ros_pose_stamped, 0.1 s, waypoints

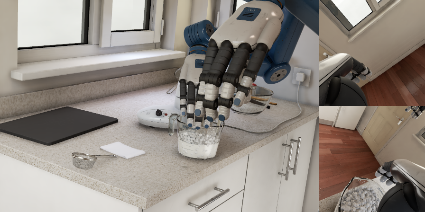R 326 -433 124, 0 0 -100, 83 56 0, 136, tips 21 -28 167, 30 165 166, 5 162 170, -18 161 166, -39 155 141. L 827 -107 318, 0 0 -100, -100 0 0, 136, tips 21 15 175, 30 -148 177, 6 -149 178, -18 -150 173, -40 -147 146. Camera 1674 309 532, -81 -54 -24, -57 82 8
right_pose: {position: {x: 0.3258, y: -0.4329, z: 0.1242}, orientation: {x: -0.469, y: -0.883, z: 0.001, w: 0.001}}
right_gripper: {position: 0.1363}
right_thumb: {thumb_x: 0.0214, thumb_y: -0.0283, thumb_z: 0.1675}
right_index: {index_x: 0.0301, index_y: 0.1654, index_z: 0.1656}
right_middle: {middle_x: 0.0052, middle_y: 0.1620, middle_z: 0.1700}
right_ring: {ring_x: -0.0178, ring_y: 0.1615, ring_z: 0.1658}
right_little: {little_x: -0.0393, little_y: 0.1549, little_z: 0.1405}
left_pose: {position: {x: 0.8269, y: -0.1065, z: 0.3183}, orientation: {x: -0.707, y: 0.707, z: 0.002, w: 0.000}}
left_gripper: {position: 0.1363}
left_thumb: {thumb_x: 0.0213, thumb_y: 0.0154, thumb_z: 0.1753}
left_index: {index_x: 0.0299, index_y: -0.1485, index_z: 0.1770}
left_middle: {middle_x: 0.0057, middle_y: -0.1490, middle_z: 0.1779}
left_ring: {ring_x: -0.0178, ring_y: -0.1500, ring_z: 0.1726}
left_little: {little_x: -0.0399, little_y: -0.1470, little_z: 0.1459}

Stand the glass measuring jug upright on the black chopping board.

right_pose: {position: {x: 0.3256, y: -0.4331, z: 0.1222}, orientation: {x: -0.470, y: -0.883, z: 0.001, w: 0.002}}
right_thumb: {thumb_x: 0.0213, thumb_y: -0.0284, thumb_z: 0.1672}
right_index: {index_x: 0.0297, index_y: 0.1607, index_z: 0.1690}
right_middle: {middle_x: 0.0052, middle_y: 0.1613, middle_z: 0.1700}
right_ring: {ring_x: -0.0177, ring_y: 0.1616, ring_z: 0.1656}
right_little: {little_x: -0.0401, little_y: 0.1584, little_z: 0.1377}
left_pose: {position: {x: 0.8268, y: -0.1069, z: 0.3183}, orientation: {x: -0.707, y: 0.707, z: 0.001, w: 0.000}}
